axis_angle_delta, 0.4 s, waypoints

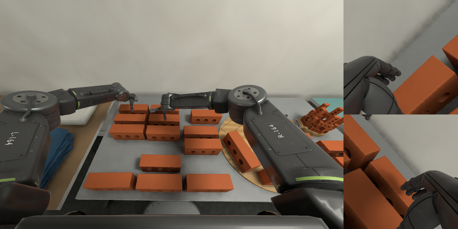R 605 48 126, 0 1 -100, 98 18 1, 81, tips 13 -10 103, 18 88 104, 3 89 105, -11 88 102, -23 86 87. L 676 249 127, -3 1 -100, -100 4 3, 81, tips 13 10 103, 18 -88 105, 3 -89 105, -11 -88 102, -23 -86 87. Base. Head 0 49. Camera 134 2 656, 66 0 -75, 0 -100 0

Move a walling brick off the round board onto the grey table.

right position: -1.0 -6.3 3.4; rotation: -0.01 0.01 1.00 30.9; thumb: 0.0 -0.2 0.0; index: 0.0 0.0 0.0; middle: 0.0 0.1 0.0; ring: 0.0 0.3 0.0; little: 0.0 0.2 -0.1
left position: -12.2 -8.9 0.8; rotation: -0.47 -0.45 0.76 0.8; thumb: 0.0 0.2 -0.1; index: 0.0 0.0 0.0; middle: 0.0 -0.1 0.0; ring: 0.0 -0.2 0.0; little: 0.0 -0.2 -0.1
